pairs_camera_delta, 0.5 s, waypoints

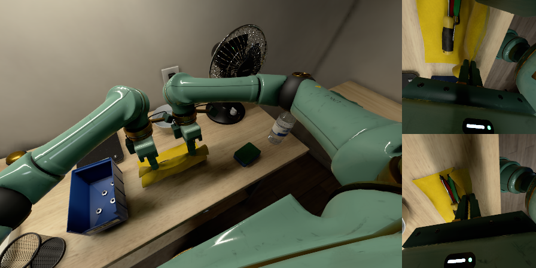R -32 55 523, 10 79 60, 41 52 -75, 6. L -147 95 486, 10 79 61, 41 52 -75, 4. Base. Head -25 50. Camera 555, 0 -64 -77

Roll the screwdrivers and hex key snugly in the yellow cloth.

R: position x=+20 y=+43 z=-10 rotation rx=+6.2 ry=-2.3 rz=+1.5 grip=-1 | L: position x=+20 y=+58 z=-9 rotation rx=+5.7 ry=-2.6 rz=+1.5 grip=-4 | base forward=+0 left=+0 turn_left=+0.0
